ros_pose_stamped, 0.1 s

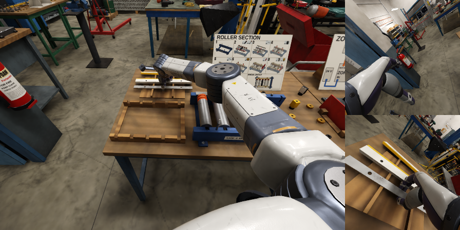R 793 -318 25, 0 0 -100, 88 -48 0, 20, tips 15 30 124, 23 65 125, 6 65 126, -10 40 62, -21 39 56. L 441 395 374, 42 0 -91, -91 0 -42, 96, tips 15 12 123, 21 -106 124, 4 -106 125, -13 -107 122, -28 -104 102. Base. Camera 121 -36 545, 61 -31 -72, -45 -89 0
right_pose: {position: {x: 0.7927, y: -0.3181, z: 0.0249}, orientation: {x: 0.859, y: 0.511, z: -0.002, w: 0.001}}
right_gripper: {position: 0.0201}
right_thumb: {thumb_x: 0.0151, thumb_y: 0.0297, thumb_z: 0.1242}
right_index: {index_x: 0.0234, index_y: 0.0649, index_z: 0.1254}
right_middle: {middle_x: 0.0065, middle_y: 0.0648, middle_z: 0.1255}
right_ring: {ring_x: -0.0098, ring_y: 0.0404, ring_z: 0.0623}
right_little: {little_x: -0.0205, little_y: 0.0390, little_z: 0.0561}
left_pose: {position: {x: 0.4412, y: 0.3953, z: 0.3741}, orientation: {x: -0.690, y: 0.691, z: -0.153, w: 0.153}}
left_gripper: {position: 0.0960}
left_thumb: {thumb_x: 0.0150, thumb_y: 0.0120, thumb_z: 0.1231}
left_index: {index_x: 0.0211, index_y: -0.1057, index_z: 0.1242}
left_middle: {middle_x: 0.0040, middle_y: -0.1062, middle_z: 0.1253}
left_ring: {ring_x: -0.0126, ring_y: -0.1069, ring_z: 0.1215}
left_little: {little_x: -0.0282, little_y: -0.1044, little_z: 0.1022}
base: {forward: 0.0000, left: 0.0000, turn_left: 0.000}

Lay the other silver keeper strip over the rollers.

right_pose: {position: {x: 0.7927, y: -0.3181, z: 0.0251}, orientation: {x: 0.859, y: 0.511, z: -0.002, w: 0.000}}
right_gripper: {position: 0.0053}
right_thumb: {thumb_x: 0.0160, thumb_y: 0.0385, thumb_z: 0.1220}
right_index: {index_x: 0.0230, index_y: 0.0612, index_z: 0.1246}
right_middle: {middle_x: 0.0064, middle_y: 0.0589, middle_z: 0.1234}
right_ring: {ring_x: -0.0098, ring_y: 0.0404, ring_z: 0.0596}
right_little: {little_x: -0.0206, little_y: 0.0390, little_z: 0.0541}
